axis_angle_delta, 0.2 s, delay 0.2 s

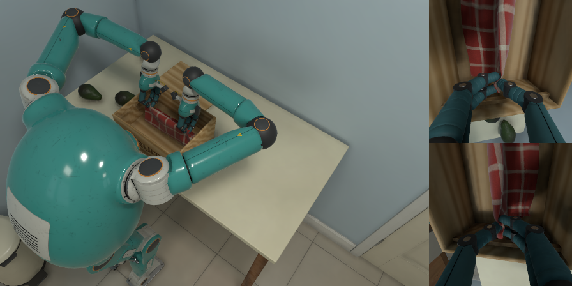R 374 -87 119, -19 0 -98, 98 -1 -19, 0, tips 0 -5 146, 12 6 147, -12 7 147. L 377 103 118, -20 0 -98, -98 1 20, 0, tips 0 2 144, 12 -10 146, -12 -11 145. Base. Camera -207 -582 1135, 48 30 -82, 60 -80 6

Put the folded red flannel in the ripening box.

right position: -3.0 -0.1 -3.1; rotation: 0.05 1.00 0.00 2.3; thumb: 0.0 2.3 -1.3; index: 0.0 -1.8 -0.9; middle: 0.0 -1.8 -0.9
left position: -3.0 0.2 -3.1; rotation: 0.07 1.00 0.02 2.3; thumb: 0.0 -1.8 -1.1; index: 0.0 1.7 -0.8; middle: 0.0 1.1 -0.5
